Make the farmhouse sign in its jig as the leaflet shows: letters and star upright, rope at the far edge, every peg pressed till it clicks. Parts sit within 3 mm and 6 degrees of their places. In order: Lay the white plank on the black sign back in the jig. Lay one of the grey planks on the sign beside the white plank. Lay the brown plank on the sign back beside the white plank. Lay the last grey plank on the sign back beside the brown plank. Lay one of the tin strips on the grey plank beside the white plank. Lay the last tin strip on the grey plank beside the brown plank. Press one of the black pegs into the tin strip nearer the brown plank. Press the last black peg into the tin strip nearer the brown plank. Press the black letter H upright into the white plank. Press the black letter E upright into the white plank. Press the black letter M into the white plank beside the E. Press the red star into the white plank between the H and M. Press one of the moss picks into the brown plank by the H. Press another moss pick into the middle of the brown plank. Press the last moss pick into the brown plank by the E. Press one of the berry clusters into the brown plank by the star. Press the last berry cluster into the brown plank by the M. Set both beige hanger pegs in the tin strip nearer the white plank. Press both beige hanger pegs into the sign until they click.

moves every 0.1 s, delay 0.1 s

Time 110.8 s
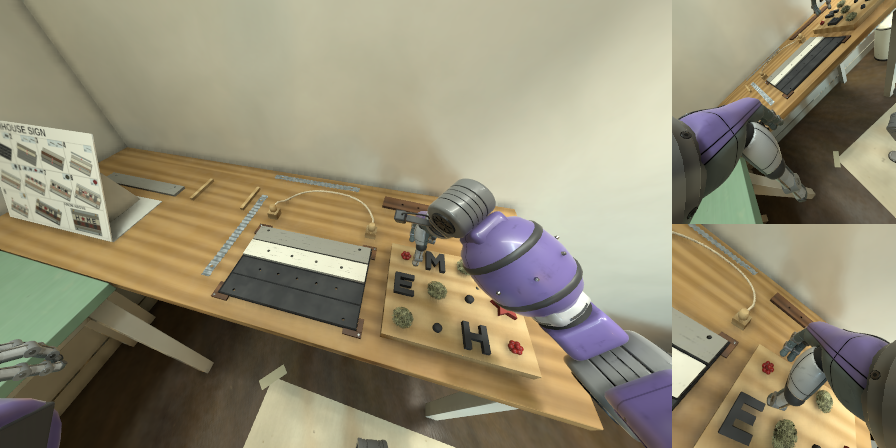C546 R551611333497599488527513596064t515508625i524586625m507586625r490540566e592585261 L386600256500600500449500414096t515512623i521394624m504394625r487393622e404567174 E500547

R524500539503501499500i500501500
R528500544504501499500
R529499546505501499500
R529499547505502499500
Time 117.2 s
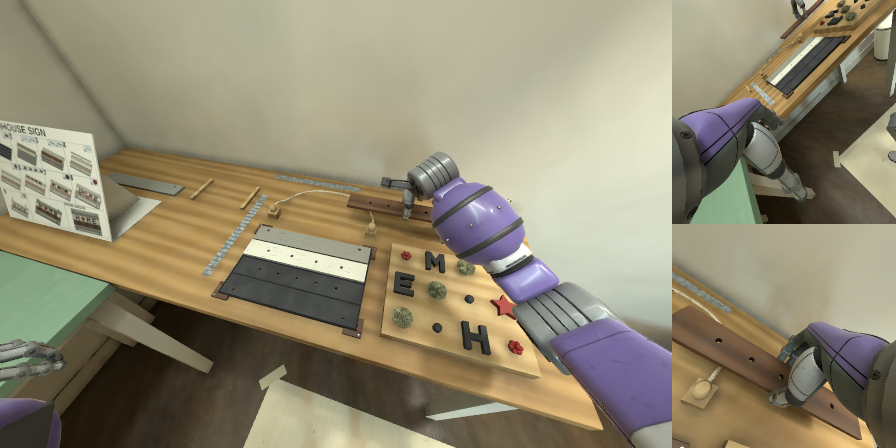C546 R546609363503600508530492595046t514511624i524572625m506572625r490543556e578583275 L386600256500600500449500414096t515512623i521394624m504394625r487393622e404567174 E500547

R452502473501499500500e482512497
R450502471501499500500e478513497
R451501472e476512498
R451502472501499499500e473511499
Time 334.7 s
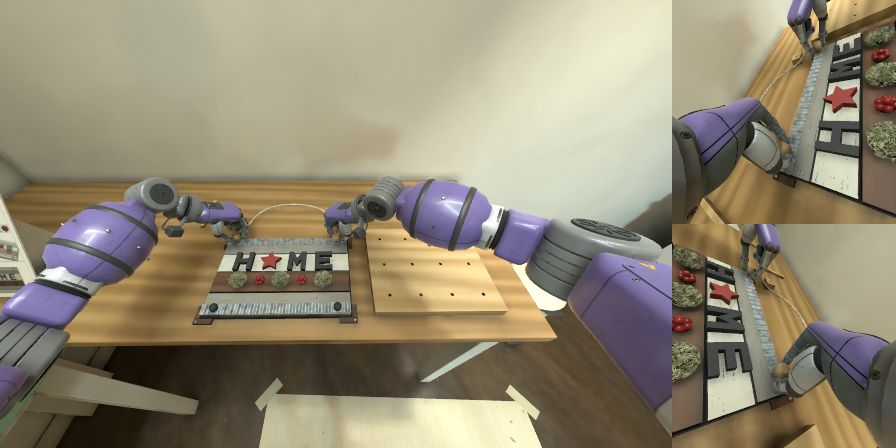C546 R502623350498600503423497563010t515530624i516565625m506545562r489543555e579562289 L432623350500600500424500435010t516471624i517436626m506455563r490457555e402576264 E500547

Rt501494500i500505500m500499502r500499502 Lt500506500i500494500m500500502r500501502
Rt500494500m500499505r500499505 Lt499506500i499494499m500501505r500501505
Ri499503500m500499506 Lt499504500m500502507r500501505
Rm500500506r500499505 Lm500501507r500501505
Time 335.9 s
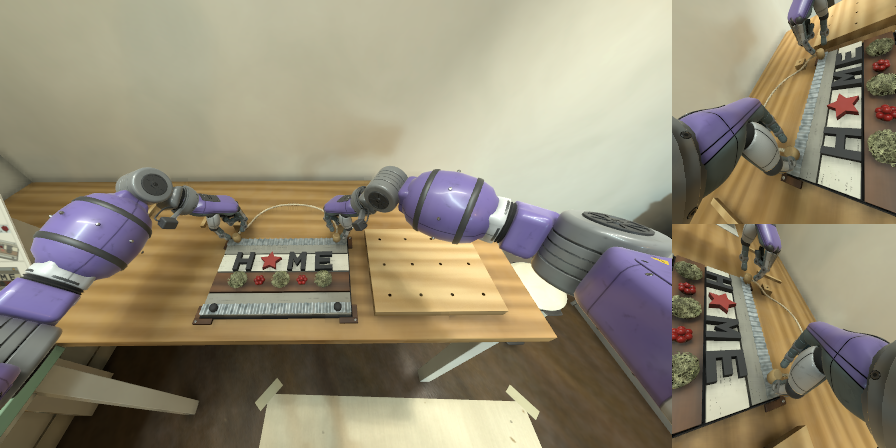C546 R502617350498600503423497563010t515529624i515564625m507544574r490540566e581559290 L432616350500600500424500435012t515472624i515432625m506457574r490460566e400574264 E500547

Rt500503500i500496500m499500500r499500500 Lt500496500i500503500
Rt500501501i500499501r500500501 Lt500496500i500503500
Rt499499502i499500502m500500501r500500501 Lt500496500i500503500
Rt499503500i500497500 Lt500496500i500504500
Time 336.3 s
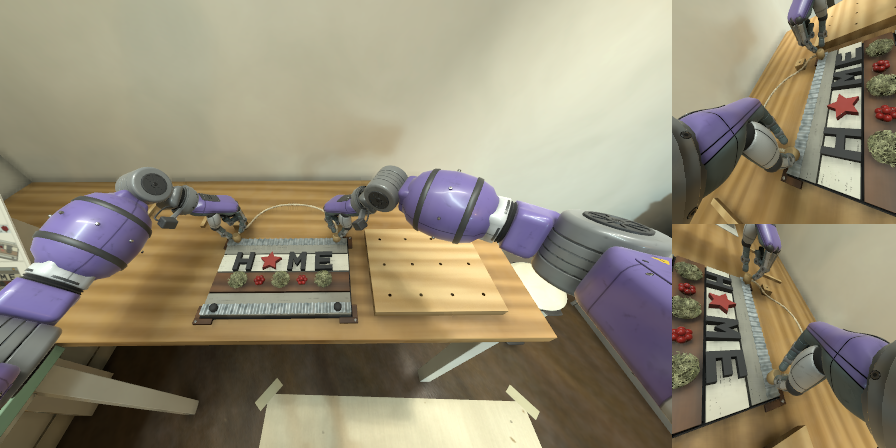C546 R502617350498600503423497563003t515534624i516560625m506544574r490540566e581559290 L432616350500600500424500435005t515467624i516436625m506457574r490460566e400574264 E500547

Rt500505500i501495500 Lt500496500
Rt500506500i501494500 Lt500496500i500504500
Lt500496500i500504500
Rt500505500i500495500 Lt499495500i500504500
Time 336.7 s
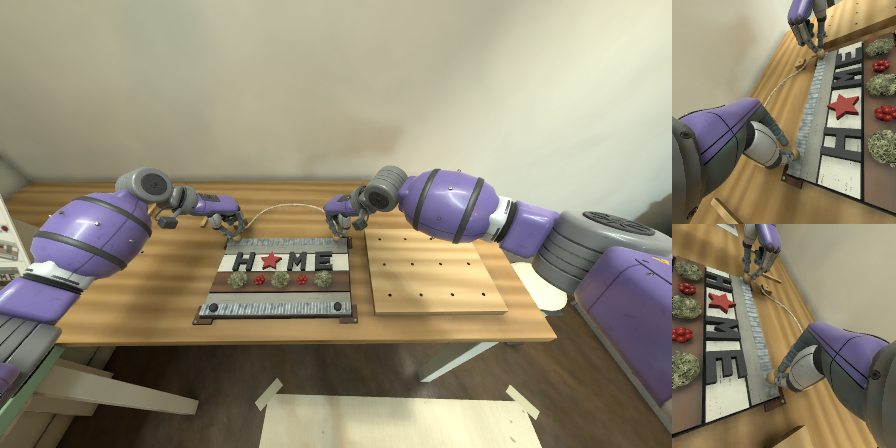C546 R502617350498600503423497563000t515539625i516554626m506544574r490540566e581559290 L432616350500600500424500435000t515463625i516440625m506457574r490460566e400574264 E500547

Rt501508497i501491497m500500499r500500499 L500500500t500495500i501504500
Rt502518493i503481492m500500497r500500497 Li501504500
Rt502523490i504478490 Li500504500
Rt500504499i499501500m500500497r500500497 Lt500498499i500504500
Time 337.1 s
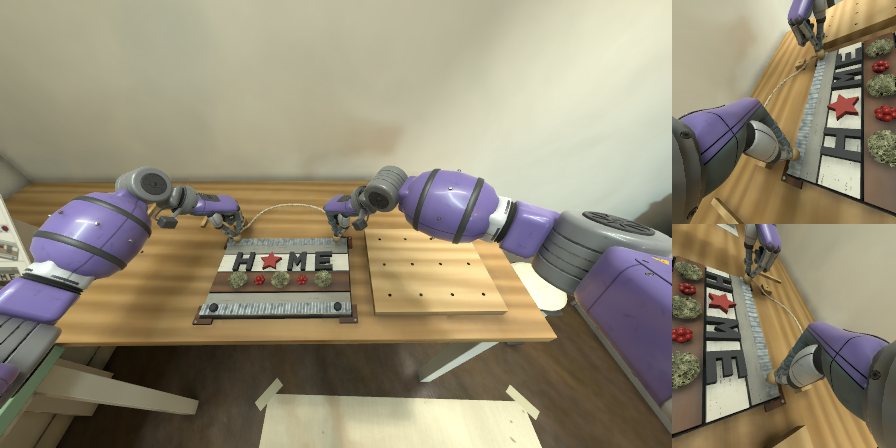C546 R502617350498600503423497563000t515540625i519548625m506544572r490540564e581559290 L432616350500600500424500435000t515459625i517445626m506457574r490460566e400574264 E500547

Rt501503500m500499500r500501500 Lt500494498i500505498
Rt505531486i505472485m500500499r500501499 Lt501490497i502508497m500500498r500500498
Rm500500497r500500497 Lt501491497i501507497
Rm500500497r500500497 Lm500500497r500500498
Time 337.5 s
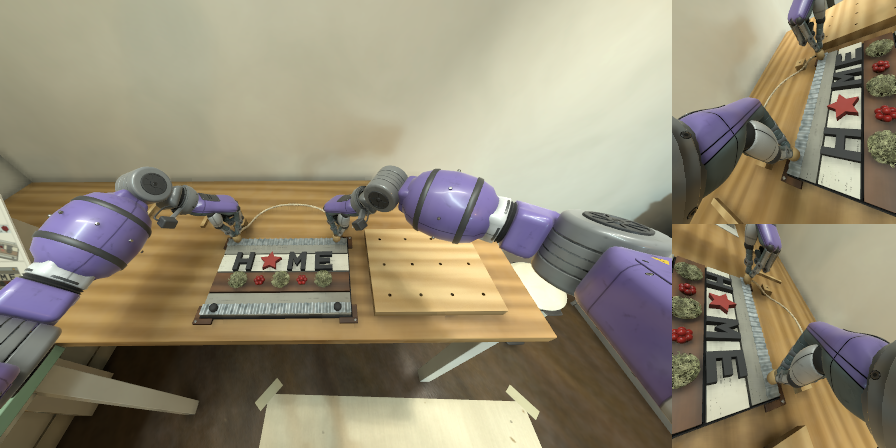C546 R502617350498600503423497563000t513543624i517551625m506544570r490541562e581559290 L432616350500600500424500435000t515458625i517446626m506457573r490460565e400574264 E500547

Rt505523490i504478490m500500497r500500497 Lr500500498
Rt506521491i504480491m500500497r500501498
Rt505512496i502489496
Rt503503499i500498499m500500501r500500501
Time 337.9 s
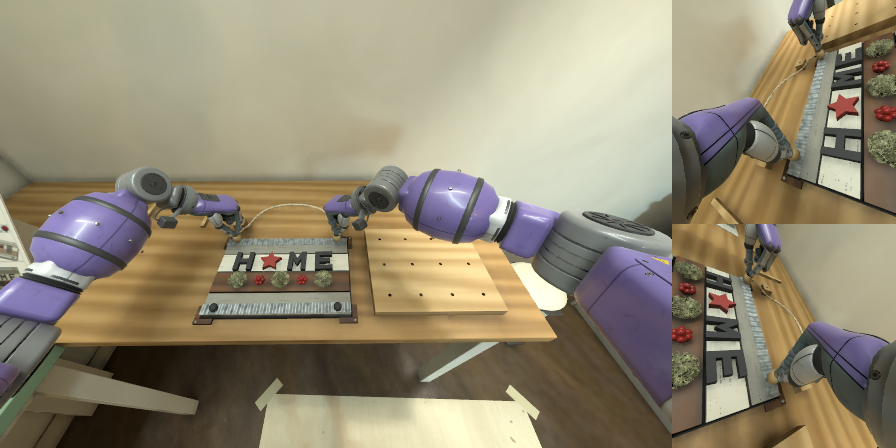C546 R502617350498600503423497563000t512542624i517550625m506544566r490542559e581559290 L432616350500600500424500435000t515458625i516446625m506457571r490460562e400574264 E500547

Rt503508498i501494498m500500503r500499503
Rt502502500i499500500m500500505r500499504
Ri500501500m500500505r500499504
Rt503516494i502487495m500500503
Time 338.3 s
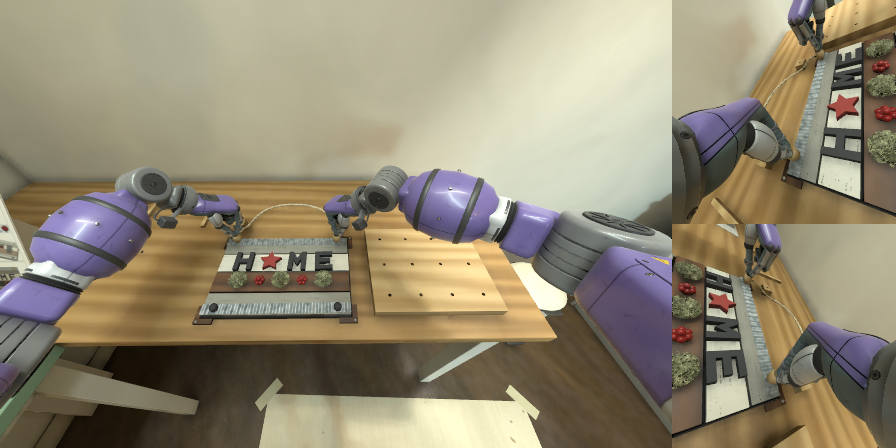C546 R502617350498600503423497563000t513540625i517551626m506543571r490540563e581559290 L432616350500600500424500435000t515458625i516446625m506457571r490460562e400574264 E500547

Rt504519493i503484494m500500499r500501499
Rt502503499i500501500m500500499r500501499
Rm500500501r500500501
Rm500500502r500499503
Rm500500502
Rm500500502
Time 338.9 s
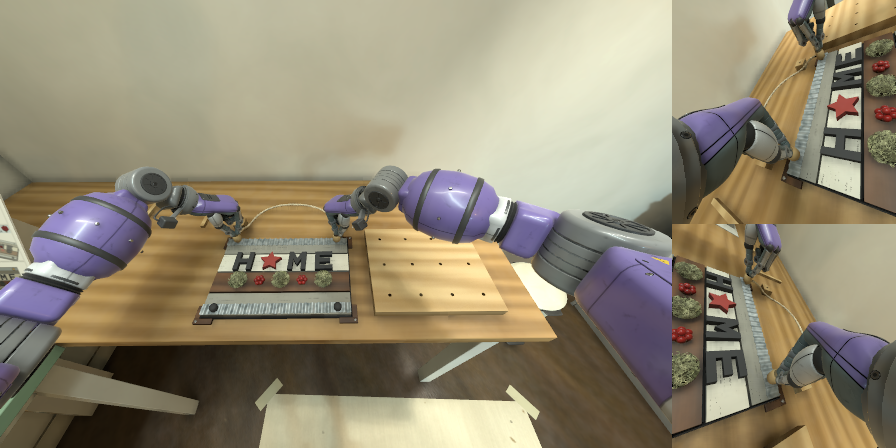C546 R502617350498600503423497563000t513539625i517550625m506543573r490540565e581559290 L432616350500600500424500435000t515458625i516446625m506457571r490460562e400574264 E500547

Rr500500501
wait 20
R500502500 L500502500
R500503500 L500504500
R500505500 L500507500
R500508500 L500509500
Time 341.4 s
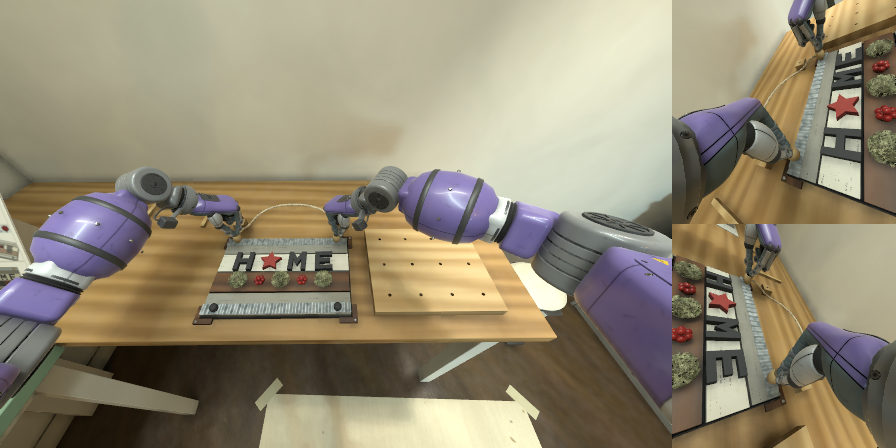C546 R502617351498600503423497564000t513539625i517550625m506543574r490540566e581559290 L432617350500600500424500435000t515458625i516446625m506457571r490460562e400574264 E500547

R500510500 L500510500
R501511500 L500511500
R501509500
L500507500
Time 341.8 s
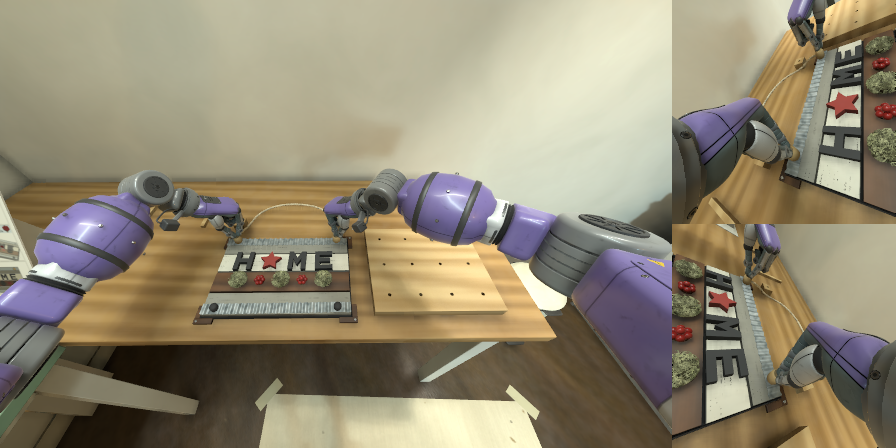C546 R502618351498600504423496563000t513539625i517549625m506543574r490540566e580560290 L432618350500600501424501435000t515458625i516446625m506457571r490460562e401575264 E500547

hold
R500507500
R500506500 L500506501
R500501500 L500501501
R501494499e503493502 L500494500
R503483498500501499500 L497482498500499500500
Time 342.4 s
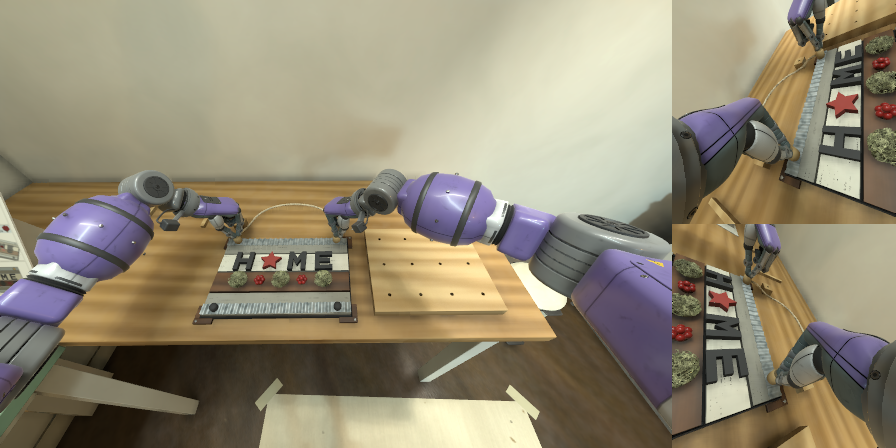C546 R502618350498600503423497564000t513539625i517549625m506543574r490540566e581559290 L432618350500600500424500435000t515458625i516446625m506457571r490460562e400574264 E500547

R507472495500502500500t502504499 L493472495500498500500i501506498
R516470487499503500500t502496500i499509502 L484470487500497500500t500502500i500498500r500500501
R526474479499504500500t502481501i498520503 L474474478500496500500t500520501i499481501m500500502r500500503
R535479473499505499500t502473500i498533501 L465479471500495500500t500530501i499474501r500500504
